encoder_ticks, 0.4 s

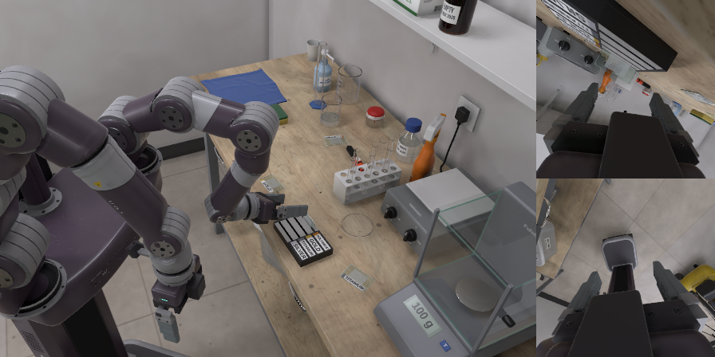R joints -15 7 20 126 0 28 15, 330 -118 217, 0 0 -100, 0 -100 0, 94. L joints 4 62 27 119 38 -89 -141, 409 351 80, 64 66 -38, -76 55 -34, 94. Torso joints 855. Base. Camera 636 -547 1004, -23 71 -67, 95 31 0
1881,2123,2271,3478,2048,2369,2215,94,2093,2749,2356,3400,2481,1037,448,94,855,0,0,2048

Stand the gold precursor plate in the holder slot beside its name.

1881,2123,2271,3478,2048,2369,2215,94,2147,2697,2400,3427,2469,1034,788,94,855,0,0,2048
